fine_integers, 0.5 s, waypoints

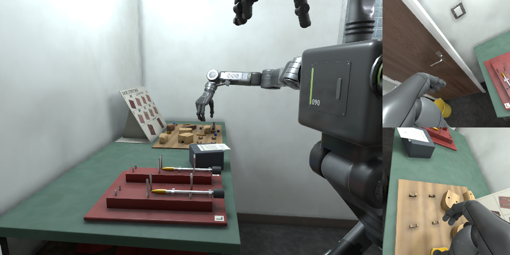R 266 -668 121, -13 -7 -99, 79 60 -15, 56, tips 15 11 124, 24 82 125, 6 82 125, -10 40 66, -21 39 60. L 356 223 445, 0 0 -100, -100 -10 0, 96, tips 15 12 123, 21 -106 124, 4 -106 125, -13 -107 122, -28 -104 102. Base. Camera 553 631 361, -15 -96 -22, -99 15 0
26619,-66766,12130,-13626,-27298,1837,5640,1470,1091,12419,2364,8231,12510,606,8231,12511,-990,4029,6584,-2138,3872,5963,35620,22279,44475,23280,-21072,12,9600,1507,1198,12309,2110,-10567,12423,397,-10621,12530,-1254,-10690,12154,-2813,-10438,10221,0,0,0

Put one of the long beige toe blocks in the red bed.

25252,-75450,11522,-20765,-21913,1765,5622,1476,1100,12420,2362,8250,12511,603,8236,12507,-994,4037,6561,-2115,3875,5970,35629,22272,44474,23278,-21071,6,9600,1503,1197,12309,2111,-10563,12425,396,-10616,12531,-1256,-10692,12153,-2814,-10435,10223,-1,2,4
